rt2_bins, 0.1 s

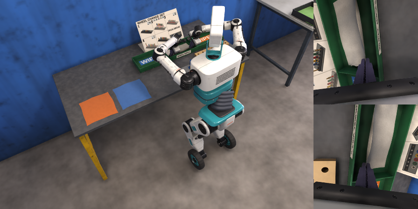R 582 -212 853, 41 -4 -91, 91 -9 41, 3. L 604 -7 853, 41 -4 -91, -91 10 -41, 2. Base. Camera -910 978 2264, 58 -30 -76, -54 -84 -8

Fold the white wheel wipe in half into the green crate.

0 127 128 129 128 132 126 255 126 128 129 128 132 128 254 128 128 128
